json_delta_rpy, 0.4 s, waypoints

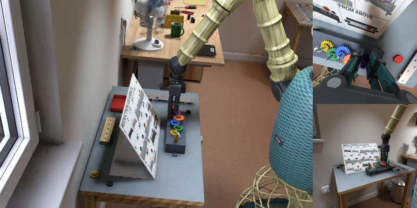R 565 -358 114, 0 1 -100, -26 -97 -1, 20. Camera 1021 1069 1123, -21 -81 -55, -98 21 7

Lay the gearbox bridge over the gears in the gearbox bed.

{"arm": {"position": {"x": -4.2, "y": -21.7, "z": 34.9}, "rotation": {"roll": -0.1, "pitch": 0.0, "yaw": 0.0}, "grip": 0.54}}
